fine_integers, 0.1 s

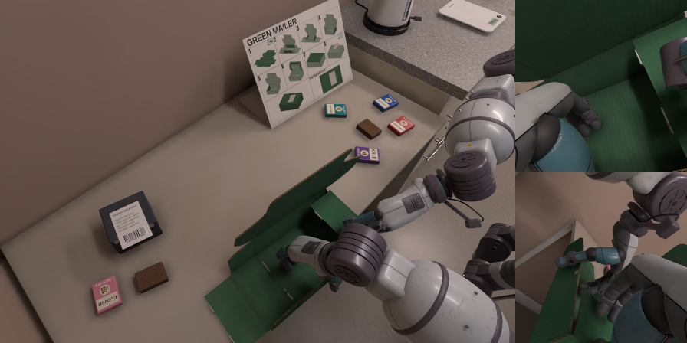R 422 447 900, 48 15 -86, 24 92 30, 32, tips 17 36 149, 30 89 154, 6 90 154. L 442 604 836, -23 -1 -97, -97 -11 23, 97, tips 22 0 153, 29 -117 154, 6 -118 154. Base. Camera 352 897 1628, 40 -43 -81, -72 -69 0
42187,44650,89997,4286,26176,3239,3239,1685,3643,14913,2952,8880,15413,560,8964,15411,44241,60426,83596,22130,-19784,-2482,9678,2201,-9,15348,2934,-11663,15414,615,-11791,15437,0,0,0

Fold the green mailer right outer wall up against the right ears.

43322,44737,88217,4192,26384,2647,4668,2173,2429,15332,2950,9006,15412,563,9052,15408,43814,60542,81313,21549,-19229,-3065,9564,2221,-254,15370,3034,-11666,15513,511,-11925,15732,-9,-21,-5
